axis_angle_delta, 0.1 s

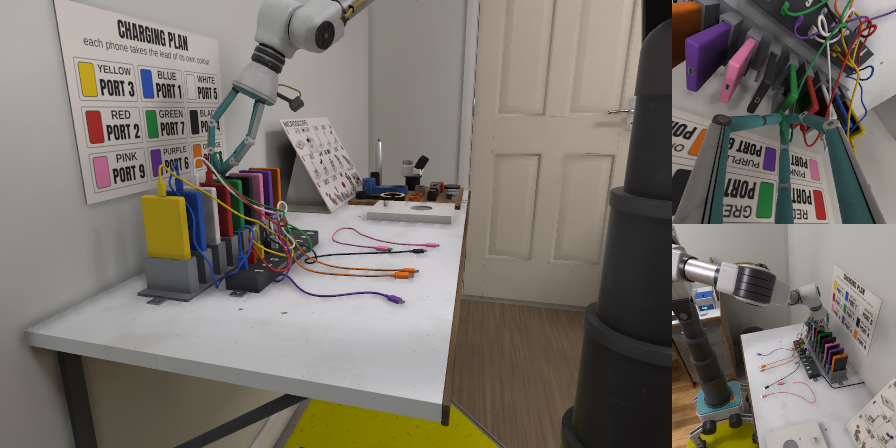R 679 -171 185, 40 22 -89, -8 98 20, 0, tips 0 -10 195, 3 3 200, -3 3 200. Base. Camera 214 562 286, 30 -92 -25, -95 -30 -2

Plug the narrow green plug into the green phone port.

position: 0.0 0.1 -0.2; gripper: 7.2; thumb: 0.0 3.2 -1.5; index: -4.7 -2.9 -3.5; middle: 4.9 -2.9 -3.6
base: 0.0 0.0 0.0
